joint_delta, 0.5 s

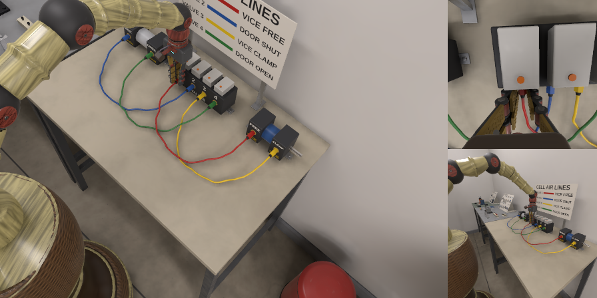R joints 20 44 20 60 0 55 6, 732 -250 56, 0 0 -100, -43 -90 0, 15. Torso joints 248. Base. Camera -145 -573 1115, 52 6 -85, 28 -95 10

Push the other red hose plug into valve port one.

R500511480511500500501515 B500500500
